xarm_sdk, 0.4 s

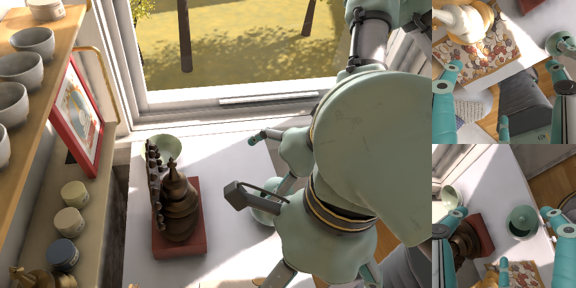R 423 -295 143, 26 -35 -90, -48 76 -44, 131, tips 0 -74 147, 64 37 147, -64 37 147. L 476 -61 251, 0 0 -100, 0 -100 0, 142, tips 0 82 147, 71 -41 147, -71 -41 147. Camera 599 56 623, -10 -67 -73, -99 14 1
right.set_servo_cartesian([422.6, -295.4, 143.2, -154.0, 1.7, -146.9])
right.set_gripper_position(784)
right.move_thumb(0.0, -73.7, 147.0)
right.move_index(63.6, 36.7, 146.9)
right.move_middle(-63.6, 36.7, 146.9)
left.set_servo_cartesian([475.5, -61.3, 251.4, -179.9, 0.1, 0.0])
left.set_gripper_position(850)
left.move_thumb(0.0, 82.0, 146.6)
left.move_index(71.1, -41.0, 146.5)
left.move_middle(-71.1, -41.0, 146.5)

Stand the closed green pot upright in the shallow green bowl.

right.set_servo_cartesian([434.9, -315.3, 95.1, -147.9, -0.2, -139.8])
right.set_gripper_position(789)
right.move_thumb(0.0, -74.3, 147.1)
right.move_index(64.3, 37.5, 146.7)
right.move_middle(-64.3, 37.5, 146.7)
left.set_servo_cartesian([475.6, -61.6, 251.1, -180.0, 0.0, 0.0])
